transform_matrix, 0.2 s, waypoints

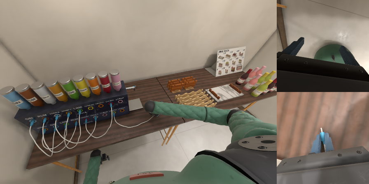R 577 -322 816, 20 -45 -87, -91 -41 0, 13. L 439 243 429, 0 0 -100, 0 -100 0, 110. Base. Camera 135 -25 1609, 66 -19 -72, -28 -96 0
right matrix: 0.355 -0.912 0.204 0.577 -0.792 -0.409 -0.454 -0.322 0.498 -0.001 -0.867 0.816; gripper: 0.013
left matrix: 1.000 0.000 -0.002 0.439 0.000 -1.000 0.002 0.243 -0.002 -0.002 -1.000 0.429; gripper: 0.110
base: 0.000 0.000 0.000

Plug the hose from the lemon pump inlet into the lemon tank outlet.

right matrix: 0.354 -0.912 0.206 0.573 -0.791 -0.409 -0.455 -0.313 0.499 -0.002 -0.867 0.858; gripper: 0.000
left matrix: 1.000 0.000 -0.001 0.439 0.000 -1.000 0.001 0.243 -0.001 -0.001 -1.000 0.429
base: 0.000 0.000 0.001
